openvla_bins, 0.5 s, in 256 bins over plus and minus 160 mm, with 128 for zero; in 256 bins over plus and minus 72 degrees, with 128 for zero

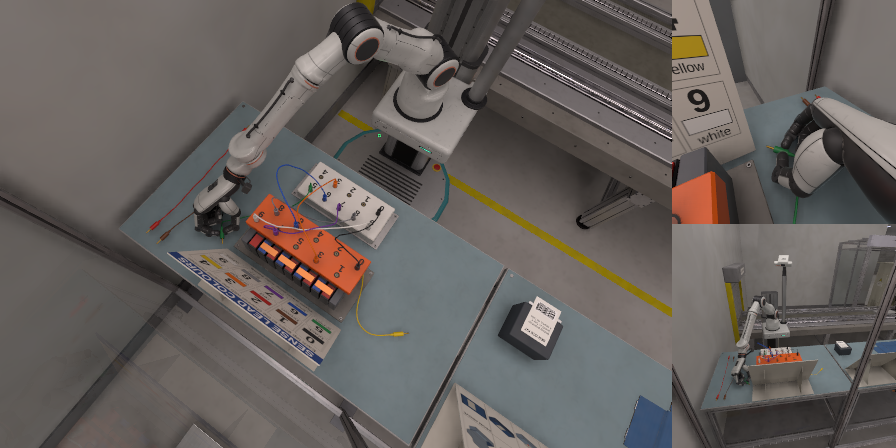R -353 33 1159, 7 79 61, -98 17 -11, 0, tips 25 51 154, 26 78 156, 9 61 97, -14 57 86, -30 57 78. Base. Camera 1113, 5 -35 -94

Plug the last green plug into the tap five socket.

128 125 123 128 127 128 0 130 137 123 130 119 123 128 130 124 127 130 124 127 130 124 128 128 128
